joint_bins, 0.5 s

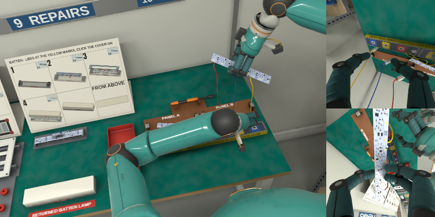R joints 114 61 -64 93 107 -83 -97, 531 -78 304, 16 34 -93, -93 36 -2, 17, tips 0 -19 129, 12 16 131, -12 14 130. L joints 80 29 -54 120 42 -90 1, 451 -83 126, 47 -39 -79, 13 92 -37, 59, tips 0 32 145, 12 -31 147, -12 -57 147. Torso joints 436. Base. Camera -82 176 910, 65 -3 -76, -17 -98 -10

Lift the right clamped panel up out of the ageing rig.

128 128 128 128 128 128 128 5 128 128 128 128 128 128 128 128 128 128 128 128 128 128 128 128 120 128 128 128 128 128 128 128 128 128 128 128 128 128
